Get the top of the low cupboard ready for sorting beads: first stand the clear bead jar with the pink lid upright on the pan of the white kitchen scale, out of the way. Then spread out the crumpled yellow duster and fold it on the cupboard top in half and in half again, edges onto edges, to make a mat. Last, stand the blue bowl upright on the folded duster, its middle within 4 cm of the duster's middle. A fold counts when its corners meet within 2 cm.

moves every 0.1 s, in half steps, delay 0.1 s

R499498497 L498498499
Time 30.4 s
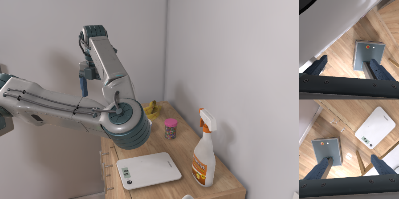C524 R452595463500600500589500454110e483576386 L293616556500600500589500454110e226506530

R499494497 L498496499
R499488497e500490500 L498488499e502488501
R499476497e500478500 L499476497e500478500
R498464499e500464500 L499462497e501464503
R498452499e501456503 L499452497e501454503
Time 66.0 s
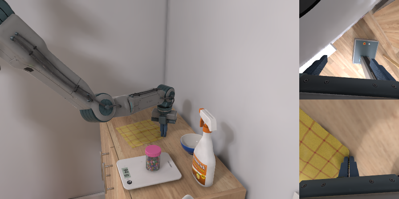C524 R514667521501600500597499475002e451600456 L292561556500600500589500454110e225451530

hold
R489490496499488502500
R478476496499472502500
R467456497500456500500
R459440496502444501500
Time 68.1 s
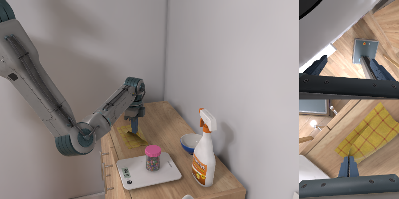C524 R480653504500600500530500596002e439612424 L292561556500600500589500454110e225451530

hold
hold
hold
hold
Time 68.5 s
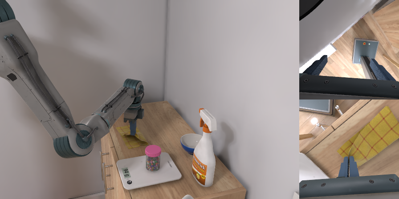C524 R479654503500600499524501597002e438612423 L292561556500600500589500454110e226451530

R495512490501506498500
R492526482501512498500
R487538476502516501500
R490540475502516501500
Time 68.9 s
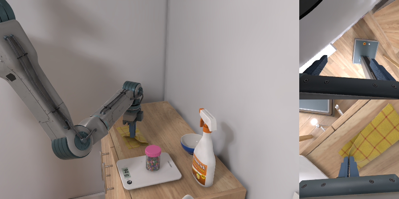C524 R478657501500600500529500596002e437613421 L292561556500600500589500454110e226451530

R492540480500512500500
R495536485500508500520
R496524492
hold
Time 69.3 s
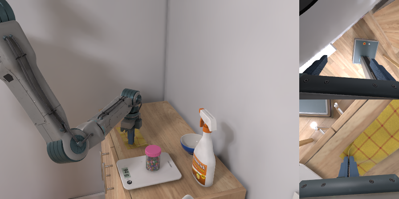C524 R477664498500600500535500594002e435614418 L292561556500600500589500454110e225451530

hold
hold
hold
R499496496
R495492485
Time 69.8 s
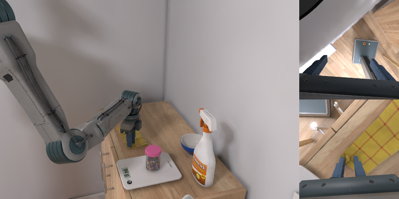C524 R477665498500600500536500593022e435614418 L292561556500600500589500454110e226451530

R489488473
R487494466
R488506468
R494516481
